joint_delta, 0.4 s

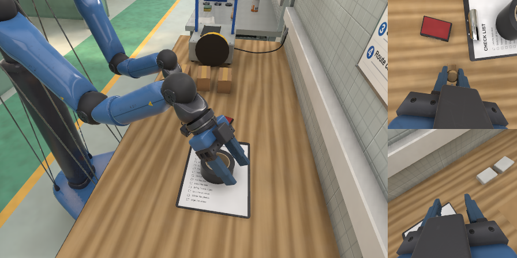R joints 16 43 80 -7 -79 8, 762 -440 232, 64 -30 -70, -43 -90 0, 58. L joints -29 22 95 -5 -93 11, 582 -39 72, 40 -12 -91, -29 -96 0, 25. Torso joints 671. Camera 722 -802 672, -12 73 -67, 99 17 1

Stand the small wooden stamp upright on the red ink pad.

L500523532500445495475
